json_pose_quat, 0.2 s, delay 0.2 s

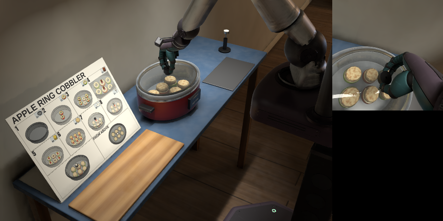R 555 -10 165, 0 0 -100, 91 -42 0, 26, tips 16 27 124, 24 68 125, 6 67 125, -10 43 56, -22 42 51. Base. Camera -172 1027 890, 47 -66 -59, -82 -57 -2
{"arm": {"position": [0.555, -0.010, 0.165], "rotation": [0.000, -0.842, -0.540, 0.001], "gripper": 0.026, "thumb": [0.016, 0.027, 0.124], "index": [0.024, 0.068, 0.125], "middle": [0.006, 0.067, 0.125], "ring": [-0.010, 0.043, 0.056], "little": [-0.022, 0.042, 0.051]}, "base": [0.000, 0.000, 0.000]}

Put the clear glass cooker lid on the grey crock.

{"arm": {"position": [0.555, -0.010, 0.157], "gripper": 0.011, "thumb": [0.019, 0.053, 0.115], "index": [0.021, 0.052, 0.120], "middle": [0.006, 0.057, 0.120], "little": [-0.021, 0.042, 0.051]}}
